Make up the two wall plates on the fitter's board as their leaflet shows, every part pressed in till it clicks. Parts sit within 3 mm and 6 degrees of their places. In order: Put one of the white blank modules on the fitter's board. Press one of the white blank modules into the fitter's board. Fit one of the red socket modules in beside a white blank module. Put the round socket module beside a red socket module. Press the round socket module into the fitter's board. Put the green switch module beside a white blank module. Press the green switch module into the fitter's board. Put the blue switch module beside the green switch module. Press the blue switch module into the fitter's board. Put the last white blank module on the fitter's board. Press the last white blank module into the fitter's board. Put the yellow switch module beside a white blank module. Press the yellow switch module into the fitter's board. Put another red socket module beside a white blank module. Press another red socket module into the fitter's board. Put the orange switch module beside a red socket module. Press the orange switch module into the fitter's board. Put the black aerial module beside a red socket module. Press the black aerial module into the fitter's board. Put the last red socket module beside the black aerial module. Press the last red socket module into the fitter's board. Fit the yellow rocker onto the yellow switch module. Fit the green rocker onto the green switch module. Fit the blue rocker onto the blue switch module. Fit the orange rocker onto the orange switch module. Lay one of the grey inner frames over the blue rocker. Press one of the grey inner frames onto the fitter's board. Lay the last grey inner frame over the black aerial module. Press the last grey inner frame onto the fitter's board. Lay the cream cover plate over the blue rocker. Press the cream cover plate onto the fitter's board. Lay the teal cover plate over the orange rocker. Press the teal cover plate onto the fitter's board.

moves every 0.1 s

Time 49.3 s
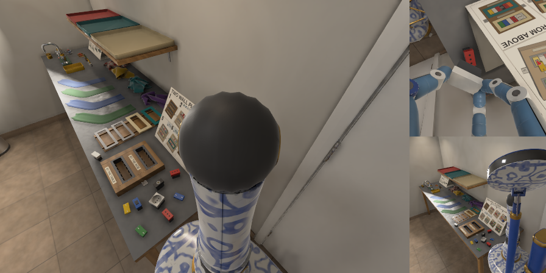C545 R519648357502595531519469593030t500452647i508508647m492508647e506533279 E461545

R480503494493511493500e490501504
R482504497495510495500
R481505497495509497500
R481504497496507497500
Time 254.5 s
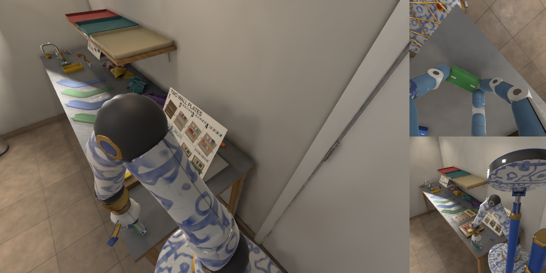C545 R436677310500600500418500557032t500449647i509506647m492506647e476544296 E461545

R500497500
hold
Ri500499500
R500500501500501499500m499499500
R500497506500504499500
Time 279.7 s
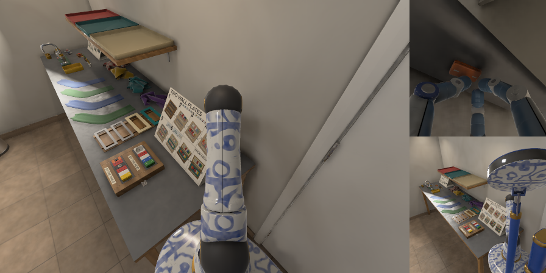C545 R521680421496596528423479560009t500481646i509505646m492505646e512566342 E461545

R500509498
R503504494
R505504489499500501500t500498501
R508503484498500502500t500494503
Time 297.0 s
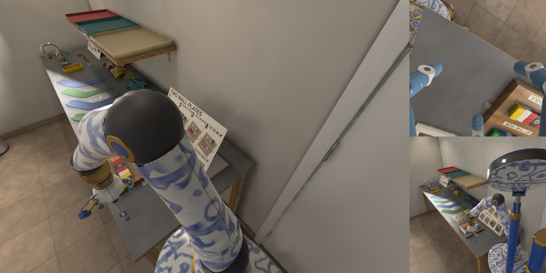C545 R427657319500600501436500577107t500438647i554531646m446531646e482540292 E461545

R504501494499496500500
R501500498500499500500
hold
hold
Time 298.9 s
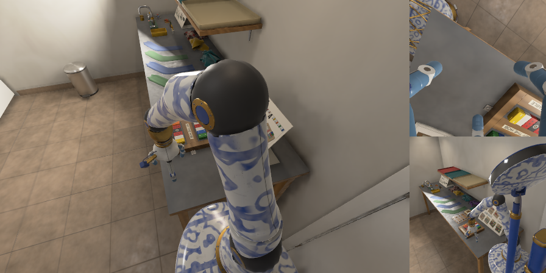C551 R468655340500600500467500594107t500438647i554531646m446531646e509538295 E484550

Re502503498
hold
R500499500e503506495
Re504509494
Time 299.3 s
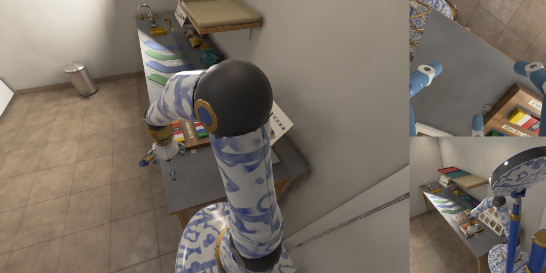C551 R468652340500600500467500594107t500438647i554531646m446531646e509536293 E484550

Re505510493
R500499500e505511493
R500499500e506512493
Re506514492
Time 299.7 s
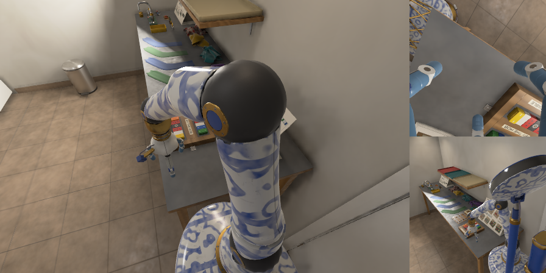C551 R468645340500600500467500594107t500438647i554531646m446531646e512535290 E484550

Re506515492
Re506516492
Re506517492
Re506518492
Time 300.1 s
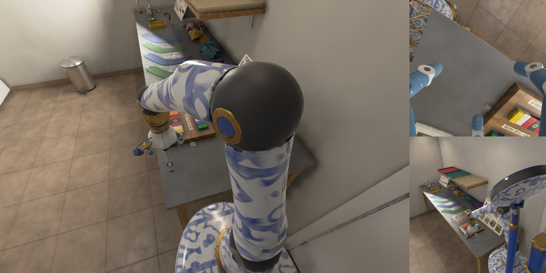C551 R468636340500600500467500594107t500438647i554531646m446531646e515533287 E484550

Re505518492
Re505518493
R500499499e505518494
Re505518494
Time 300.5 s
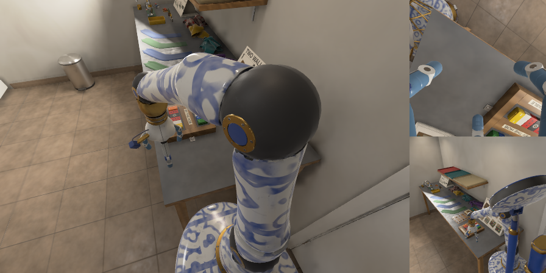C551 R468627340500600500467500594107t500438647i554531646m446531646e517532283 E484550

R500500500e504518495
Re503519495
Re503519495
Re503519496
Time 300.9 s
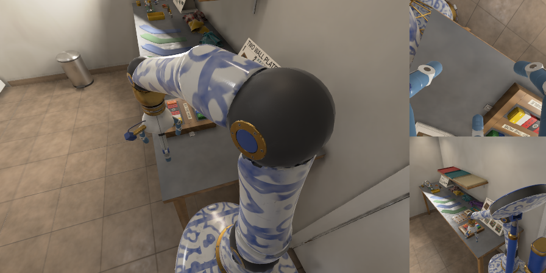C551 R468618340500600500467500594107t500438647i554531646m446531646e519531281 E484550

R501500500e503519496
Re502519497
Re502519497
Re502518498
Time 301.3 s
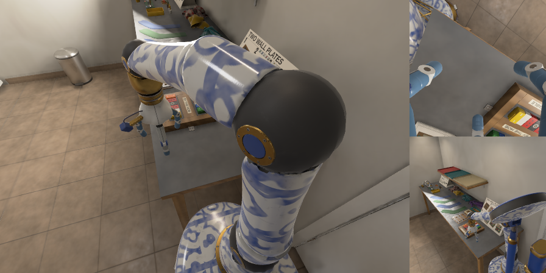C551 R468610340500600500467500594107t500438647i554531646m446531646e520531279 E484550

Re501515498
R500501500e500511499
Re500509500
hold
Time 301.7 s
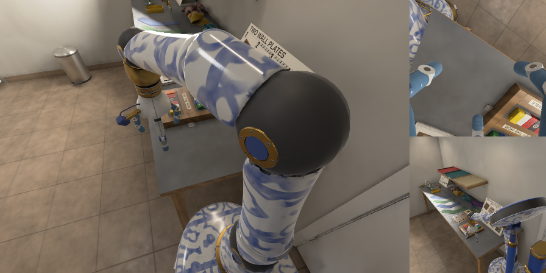C551 R468605340500600500467500594107t500438647i554531646m446531646e520532278 E484550

Re500504500
hold
hold
hold
hold
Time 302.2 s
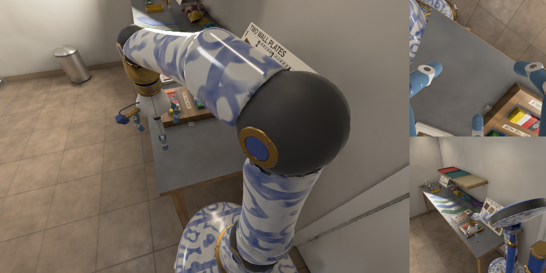C551 R468604340500600500467500594107t500438647i554531646m446531646e520532278 E484550

B499503500
B498510500
B496519500
B494528500
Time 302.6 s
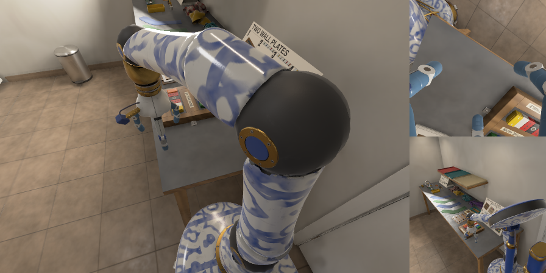C551 R468605340500600500467500594107t500438647i554531646m446531646e520532278 E484550

R500500499 B493535499
B492539499
B492540500
B492537500
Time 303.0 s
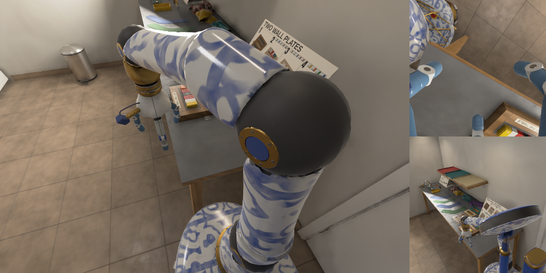C550 R468604340500600500467500594107t500438647i554531646m446531646e521532279 E484550

B494530499
B495523499
B497513500
B499505499
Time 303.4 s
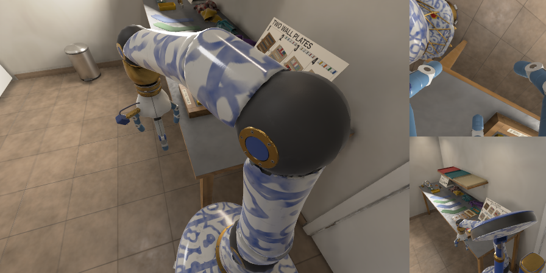C550 R468604340500600500467500594107t500438647i554531646m446531646e521532279 E484550

B500504495
B500508489
B500512483
B500516478
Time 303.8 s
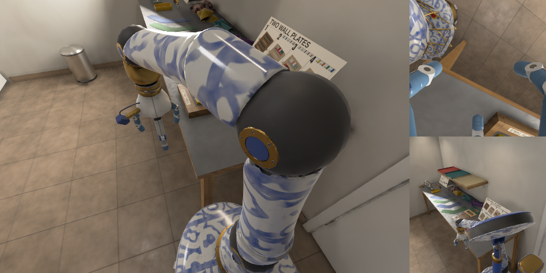C551 R468605340500600500467500594107t500438647i554531646m446531646e521532278 E484550

B501520472
B501524466
B501528461
B501532456
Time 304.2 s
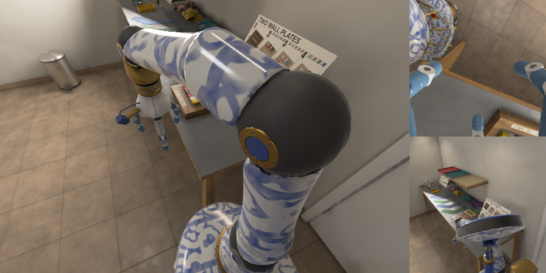C551 R468604340500600500467500594107t500438647i554531646m446531646e520532278 E484550

B501535451
B501538446
B502541443
B502545438
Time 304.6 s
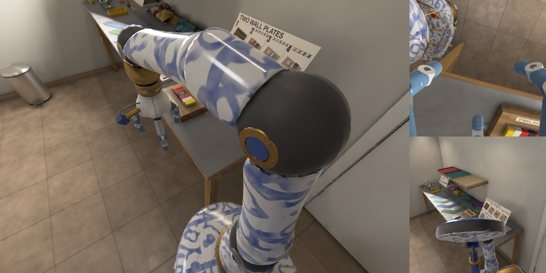C550 R468604340500600500467500594107t500438647i554531646m446531646e520532278 E484550

B502547435
B502549432
B503551429
B503553426
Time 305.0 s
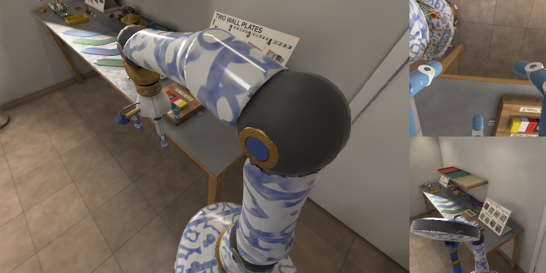C550 R468604340500600500467500594107t500438647i554531646m446531646e520532279 E484550

B503554425
B503554424
B504556422
B504556422
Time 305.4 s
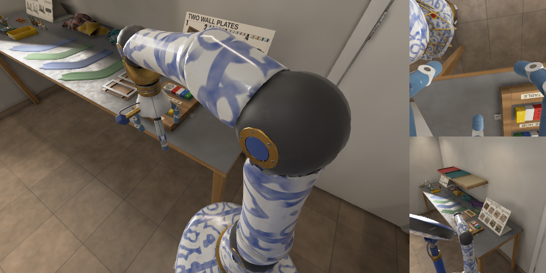C550 R468605340500600500467500594107t500438647i554531646m446531646e518532278 E484550

B503557421
B503556422
R500500500 B503556422
B503554425
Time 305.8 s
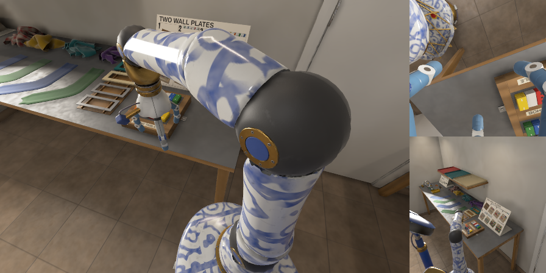C550 R468605340500600500467500594107t500438647i554531646m446531646e521532278 E484550

B503554425
B503552428
B503551430
B503548433
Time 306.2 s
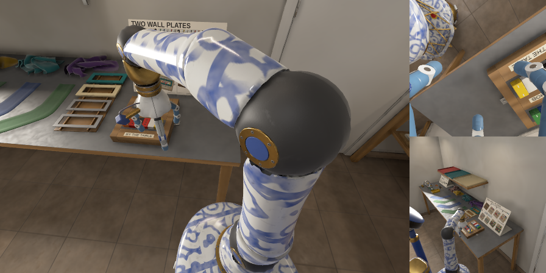C550 R468605340500600500467500594107t500438647i554531646m446531646e521532279 E484550

B502546435
B502543441
B502541444
B501537448
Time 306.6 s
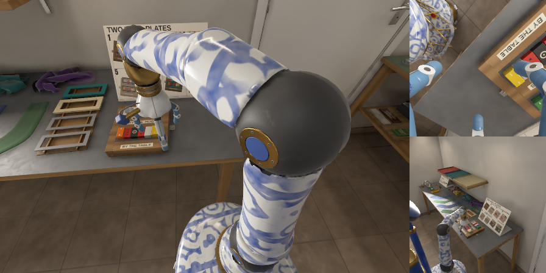C550 R468605340500600500467500594107t500438647i554531646m446531646e521532278 E484550

B501534452
B501530458
B501527462
B500523468
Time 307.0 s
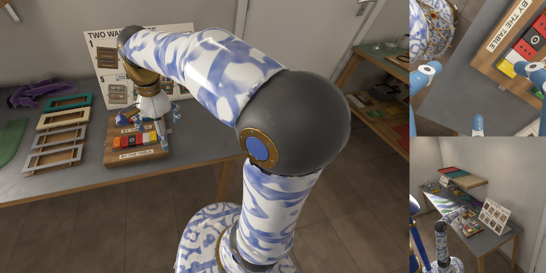C551 R468605340500600500467500594107t500438647i554531646m446531646e520532278 E484550

B500519474
B500515479
B500511484
B500507490
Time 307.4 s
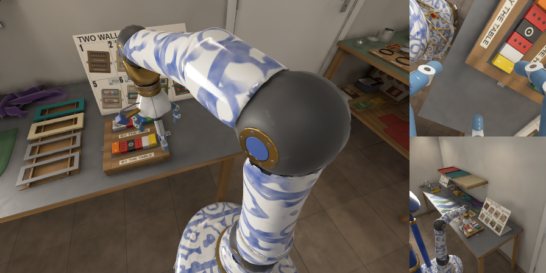C551 R468605340500600500467500594107t500438647i554531646m446531646e521532278 E484550

B501504496
B502505500
B505512501
B509521501
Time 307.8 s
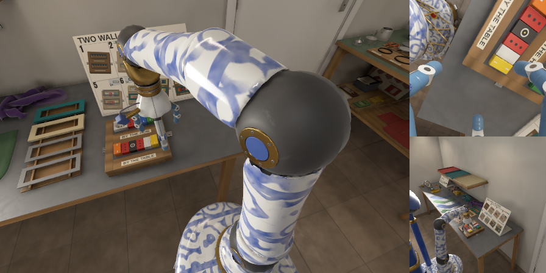C550 R468604340500600500467500594107t500438647i554531646m446531646e520532279 E484550

B513529500
B517536500
B520542501
B522549501
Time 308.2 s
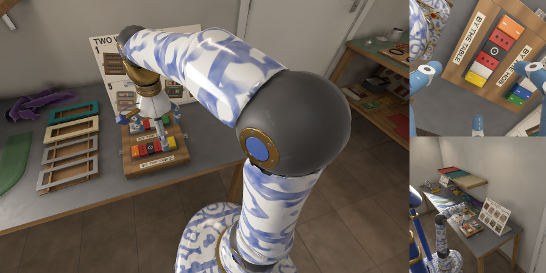C551 R468605340500600500467500594107t500438647i554531646m446531646e520532278 E484550

B524554500
B526559500
B528561501
B528561501
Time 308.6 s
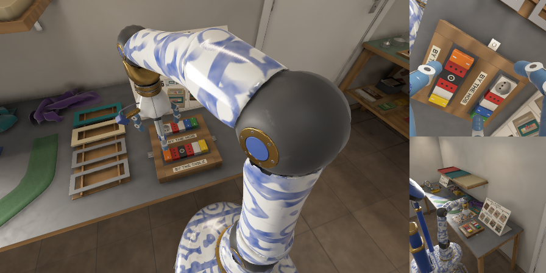C550 R468605340500600500467500594107t500438647i554531646m446531646e521532279 E484550

B528562500
B528562500
B526558501
B525555500
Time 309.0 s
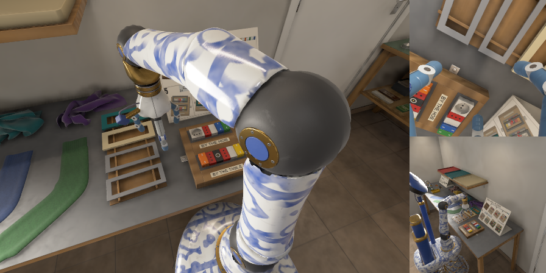C551 R468605340500600500467500594107t500438647i554531646m446531646e521532278 E484550

B522550500
B520544501
B517537501
B513530500
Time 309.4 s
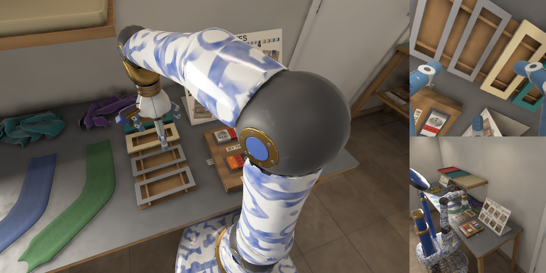C551 R468605340500600500467500594107t500438647i554531646m446531646e521532278 E484550

B509521500
B506512500
hold
hold
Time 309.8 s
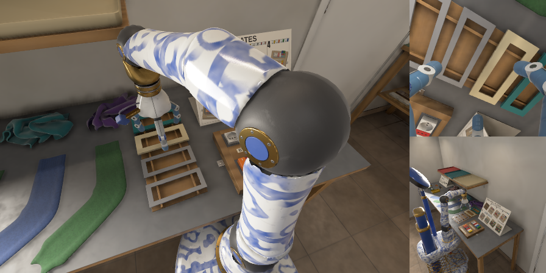C551 R468605340500600500467500594107t500438647i554531646m446531646e521532278 E484550

hold
hold
R498509494500499500500
R495520489
